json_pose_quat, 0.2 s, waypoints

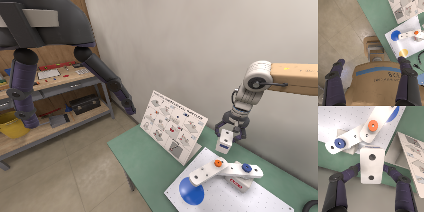R 394 -409 225, 2 -1 -100, 68 73 1, 43, tips 0 -29 146, 0 31 146. L 276 64 546, 0 0 -100, 0 -100 0, 126, tips 0 75 146, 0 -74 147. Base. Camera 102 -22 668, 79 -18 -58, -22 -98 0
{"right": {"position": [0.394, -0.409, 0.225], "rotation": [0.010, 0.366, 0.931, -0.001], "gripper": 0.043, "thumb": [0.000, -0.029, 0.146], "index": [0.000, 0.031, 0.146]}, "left": {"position": [0.276, 0.064, 0.546], "rotation": [0.001, -1.000, 0.000, 0.001], "gripper": 0.126, "thumb": [0.000, 0.075, 0.146], "index": [0.000, -0.074, 0.147]}, "base": [0.000, 0.000, 0.000]}

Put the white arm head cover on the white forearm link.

{"right": {"position": [0.376, -0.360, 0.241], "rotation": [0.000, 0.445, 0.895, 0.001], "gripper": 0.029, "thumb": [0.000, -0.006, 0.138], "index": [0.000, -0.003, 0.135]}, "left": {"rotation": [0.000, -1.000, 0.000, 0.000]}, "base": [-0.001, 0.000, 0.000]}
